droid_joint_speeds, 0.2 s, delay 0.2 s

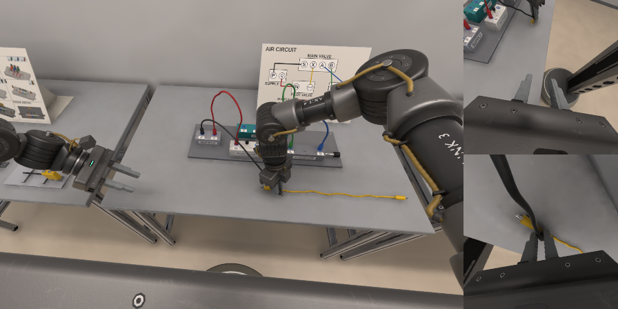R joints 89 3 -125 92 -69 8 -54, 441 -128 23, -18 -23 -96, 79 -62 0, 14. L joints 90 80 -115 121 -36 27 -137, 364 307 154, 0 -77 -64, -100 -1 0, 34. Torso joints 789. Base. Head 5 54. Camera 123 6 655, 58 5 -81, 8 -100 0

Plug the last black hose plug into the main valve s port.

[0.27, 0.00, 0.21, 0.20, -0.13, 0.12, 0.16, 1.00, 0.00, 0.00, 0.00, 0.00, 0.00, 0.00, 0.00, 0.69, 0.000, 0.000, 0.000, 0.00, 0.00, 0.00]
